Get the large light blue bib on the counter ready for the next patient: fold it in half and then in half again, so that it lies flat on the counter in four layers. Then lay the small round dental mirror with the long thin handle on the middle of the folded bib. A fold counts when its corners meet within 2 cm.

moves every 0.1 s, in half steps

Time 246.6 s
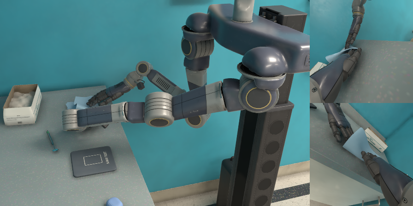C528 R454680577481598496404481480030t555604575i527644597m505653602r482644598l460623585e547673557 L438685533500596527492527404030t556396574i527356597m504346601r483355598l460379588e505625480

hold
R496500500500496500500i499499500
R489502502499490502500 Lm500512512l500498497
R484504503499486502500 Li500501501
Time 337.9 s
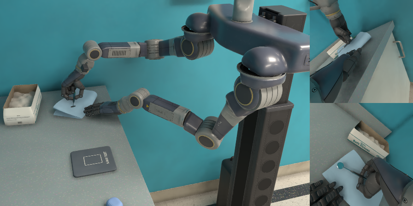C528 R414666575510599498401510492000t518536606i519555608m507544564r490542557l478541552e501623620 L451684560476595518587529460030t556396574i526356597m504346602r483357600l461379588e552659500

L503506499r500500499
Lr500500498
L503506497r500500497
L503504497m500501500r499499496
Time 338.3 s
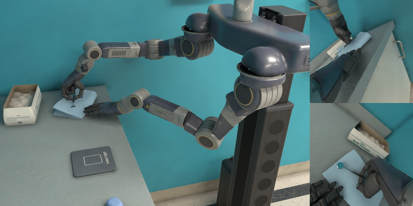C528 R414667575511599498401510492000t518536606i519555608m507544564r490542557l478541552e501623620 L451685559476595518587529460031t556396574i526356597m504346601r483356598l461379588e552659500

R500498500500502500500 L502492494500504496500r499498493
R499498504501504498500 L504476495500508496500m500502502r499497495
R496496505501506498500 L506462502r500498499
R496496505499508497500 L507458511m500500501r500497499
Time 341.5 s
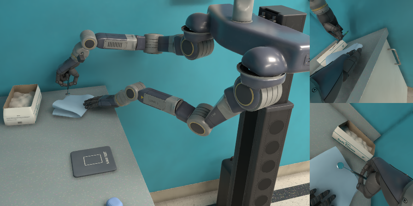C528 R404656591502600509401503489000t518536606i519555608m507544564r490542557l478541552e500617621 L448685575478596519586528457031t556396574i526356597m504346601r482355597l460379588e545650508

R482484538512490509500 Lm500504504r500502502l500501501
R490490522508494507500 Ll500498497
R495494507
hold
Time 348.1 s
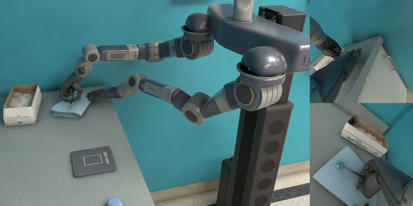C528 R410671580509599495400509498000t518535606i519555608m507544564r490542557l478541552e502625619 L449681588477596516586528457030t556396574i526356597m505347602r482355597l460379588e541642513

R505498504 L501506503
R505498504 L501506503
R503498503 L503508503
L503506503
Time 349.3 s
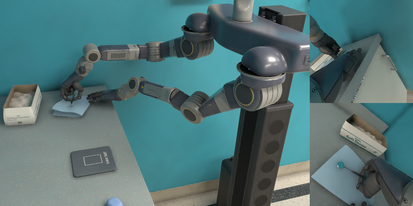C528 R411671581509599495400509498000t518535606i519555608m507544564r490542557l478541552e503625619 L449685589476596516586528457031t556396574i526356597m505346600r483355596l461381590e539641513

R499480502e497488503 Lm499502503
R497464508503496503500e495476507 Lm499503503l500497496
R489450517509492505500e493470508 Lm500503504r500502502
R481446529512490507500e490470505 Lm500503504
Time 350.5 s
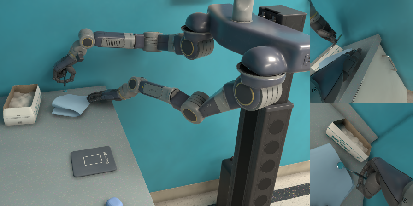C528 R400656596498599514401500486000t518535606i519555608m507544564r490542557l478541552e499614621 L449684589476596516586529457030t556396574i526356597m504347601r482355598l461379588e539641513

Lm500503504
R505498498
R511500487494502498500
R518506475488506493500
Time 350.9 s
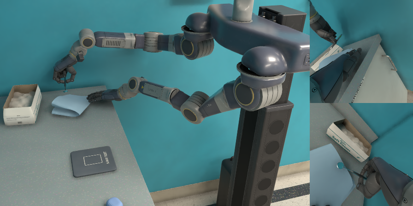C528 R401656595499599512401500486000t518535606i519555608m507544564r490542557l478541552e500615621 L449684589476596516586529457030t556396574i526356597m504347602r482355597l461379588e539641513

R525510462482508491500
R529512455477510492500
R533512452476512491500
R532516454476512491500e507520498
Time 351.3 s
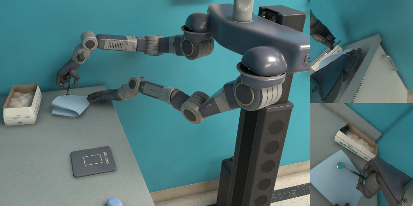C528 R407659585506600496400505493000t518535606i519555608m507544564r490542557l478541552e501619621 L449684589476596516586529457030t556396574i526356597m504347602r482355597l461379588e539641513

R526528465481508493500 Lm500503504l500501501
R517540478489506496500 Ll499498497
R510538489494504498500
R505530498496500499500 Lm500504504
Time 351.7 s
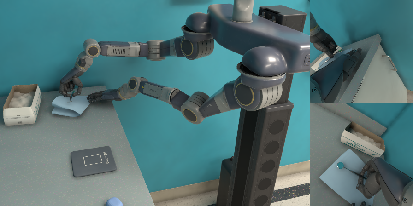C528 R411665579509599486400509498000t518535606i519555608m507544564r490542557l478541552e503625620 L449684589476596516586529457030t556396574i526356597m504346602r482355597l461380589e539641513

R501522503
R499518504
R496516505504500501500
R496516505506500502500
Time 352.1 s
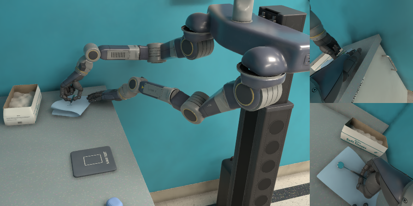C528 R410671580509599485400509497000t518535606i519555608m507544564r490542557l478541552e504627619 L449684589476596516586529457030t556396574i526356597m504347602r482355598l460379588e539641513

R499514504511500500500
R499514502517498500500e488488498
R500512500519498501500 Lr501500501
R501508498518498502500
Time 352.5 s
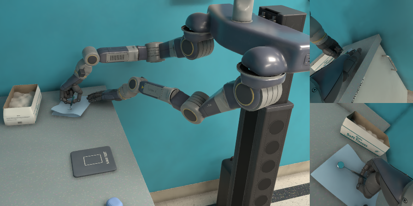C528 R410675581509600496400509497000t518535606i519555608m507544564r490542557l478541552e502626619 L449684589476596516586529457030t556396574i526356597m504347602r482355598l460379588e539641513

hold
R503500499504500500500 L503500499r500499499
L503496499
L503492499r499499498
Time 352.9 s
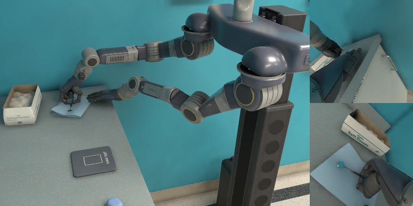C528 R410675581509600502400509497000t518535606i519555608m507544564r490542557l478541552e501625618 L449684589476596516586529457030t556396574i526356597m504347602r483354597l460379588e539641513

L503486499
L501480498l500501501
L501478498m500501501r500499498l500498497
L501476498m500498498
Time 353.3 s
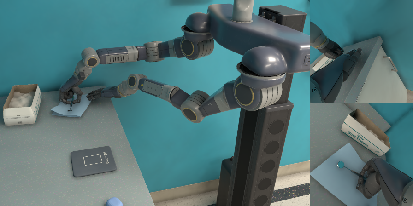C528 R410675582509600501400509497000t518535606i519554608m507544564r490542557l478541552e501625618 L449681589477596516586528457028t556396574i526356597m504350605r482357600l461381589e539640514

L503476497m500497497e505492510
L506478496
L508484495r500497497
L509490493
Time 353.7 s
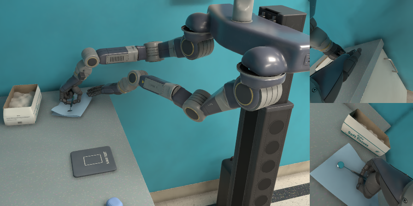C528 R410675582509600501400509497000t518535606i519554608m507544564r490542557l478541552e501625618 L450677589477596516586528457030t556396574i526356597m504347603r483357600l461379588e541640515

Lr500497497
L503496497r500498497
hold
L503498499
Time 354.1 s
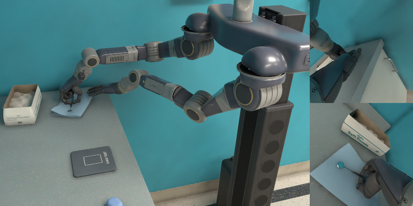C528 R410675582509600501400509497000t518535606i519554608m507544564r490542557l478541552e501625618 L450676588477596516586528457030t556396574i526356597m504347603r483356599l461379588e542641515

L503500499r500499498
L501504498r500499498
L499510497
L496512499
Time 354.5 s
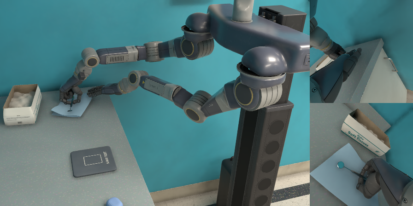C528 R410675582509600501400509497000t518535606i519554608m507544564r490542557l478541552e501625618 L450678588477596516586528457030t556396574i526356597m504347603r483358601l461379588e542641515

L496512499
L496510499
L494510500
L494508500
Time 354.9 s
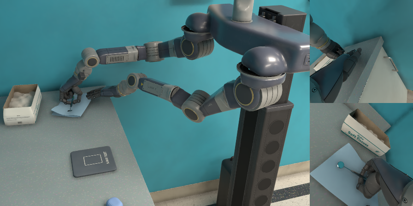C528 R410675582509600501400509497000t518535606i519554608m507544564r490542557l478541552e501625618 L448680588477596516586528457030t556396574i526356597m504347603r483358601l461379588e540640514

L496510499
L496510499
L496510499l500501501
L500510500l499498497
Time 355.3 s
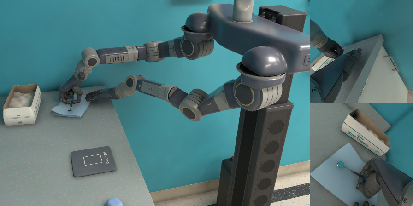C528 R410675582509600501400509497000t518535606i519554608m507544564r490542557l478541552e501625618 L447683588477596516586528457030t556396574i526356597m504347602r483358601l461380588e538639514

L503508499
L503506499r499497496
Lr499497496
Lr499497495
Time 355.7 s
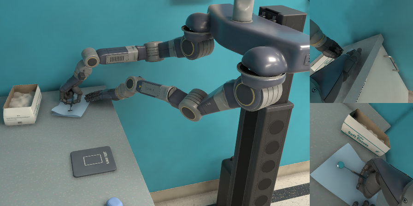C528 R410675582509600501400509497000t518535606i519555608m507544564r490542557l478541552e501625618 L447684589476596516586529457030t556396574i526356597m504346602r483356599l460379588e537639514

Lr499497495l500498497
R503500499498500499500 Lr499498495
R502500501494500500500 L503500497r499498495
R502500501491502501500 Lr499498496
R503500499489502500500 Lm500502502r500501501
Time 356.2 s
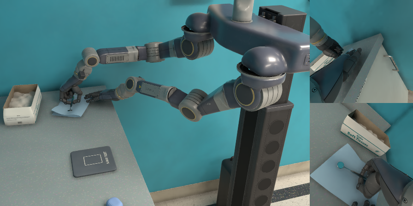C528 R409675582509600497400509498000t518535606i519554608m507544564r490542557l478541552e502626619 L447684589476596516586528457031t556396574i526356597m505345601r482353594l461380588e538639514

R503500499489500500500 Lr501502504
L503494499
L503490499m500503503
L501486503500496500500
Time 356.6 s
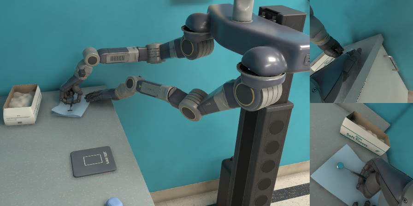C528 R410675581508599492400508497000t518535606i519554608m507544564r490542557l478541552e503627619 L447684589477596516586528457030t556396574i526356597m505347602r483355597l461380588e538639514

L502484507500492500500
R503500499 L503484510500488500500m499500500
L504484512500486500500m500499499
L504484512500486500500
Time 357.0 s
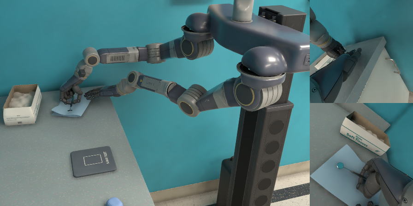C528 R410675581508599493400508497000t518535606i519554608m507544564r490542557l478541552e503627619 L447681591475596514589528464029t556396574i526356597m504348603r483355598l461380588e536634516

L503482510500488500500m500499499
L507480505500492500500
L513478500500494500500
L524478494
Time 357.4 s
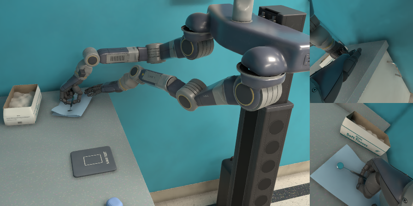C528 R409675581508599492400508497000t518535606i519554608m507544564r490542557l478541552e503627619 L448677593475596512592528471030t556396574i526356597m504347602r483355598l461379588e536631518

L533478487503500499500
L543476477
L551474466
L560476454503500499500
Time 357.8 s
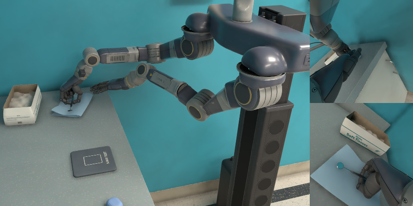C528 R410675581508599492400508497000t518535606i519554608m507544564r490542557l478541552e503627619 L456672588475596513592528471030t556396574i526356597m504347602r483355598l461379588e547642516

L564478447503498499500e561554478
L568478444e558548475
L566480443500498500500e549542471
L559482449
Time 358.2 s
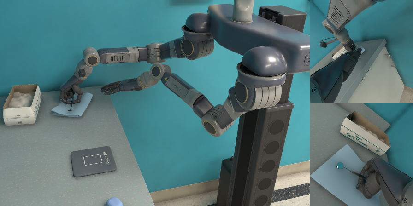C528 R410675581508599493400508497000t518535606i519554608m507544564r490542557l478541552e503627619 L471667577475596515592528473030t556396574i526356597m504347602r483355598l461379588e560654510

L550484457499498497500
L538488465e512522474
L528492476500498500500e498518476
L516494487e497508486
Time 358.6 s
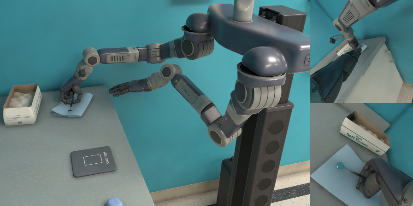C528 R410675581508599493400508497000t518535606i519554608m507544564r490542557l478541552e503627619 L479664569475596514592528474030t556396574i526356597m504347602r483355598l461379588e564660503

Ll500501501
Ll499498497
L502500501
Rr500501500
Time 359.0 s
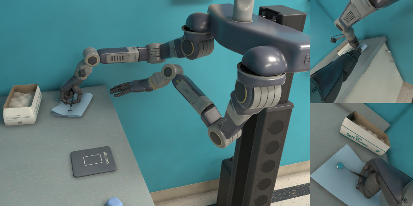C528 R410675581508599492400508497000t518535606i519554608m507544564r490542557l478541552e503627619 L480664569475596514593528474030t556396574i526356597m504347602r483355598l460380588e564660503

R503498499t500501499i500500499m500500502r500500502l500500502
R503496499t500497500i500505500m500500504r500499506l501499505
R503494499t500495501i499509500m499499508r500499505l500499504 Ll500498497
R503492499t500495502
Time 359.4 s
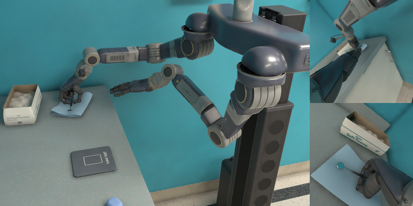C528 R410675581509599493400508497005t518532606i518561607m506544570r490541562l478540556e503627619 L480664569475596514593528474030t556396574i526356597m504347602r483355598l461379588e564660503

R503492499t500497500i499506500m500500506r500500502l500500502
R501492498i500502500m500500502r500500502
R501490498m500500502r500500502
R503488499i500499500r500500502l500500501
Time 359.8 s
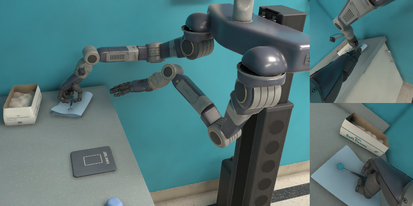C528 R409674581509599493400508497009t518530606i518564607m506544574r490541564l478540558e503626619 L480664569475596514593528474030t556396574i526356597m504347602r483355598l461380588e564660503

R503484497
R503476499r500499501
R502464501502500501500l501500501
R498454506506498502500e493472508
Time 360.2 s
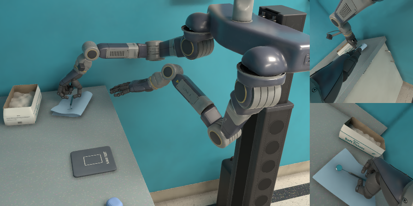C528 R409667582508599494400508497008t518530606i518564607m506543574r490540566l479540559e502624619 L480664569475596514593528474030t556396574i526356597m504347602r483355598l461380588e564660503

R489448519511492506500l501499501e490464509
R479448535516488508500
R471458549518488509500
R468468552520488510500
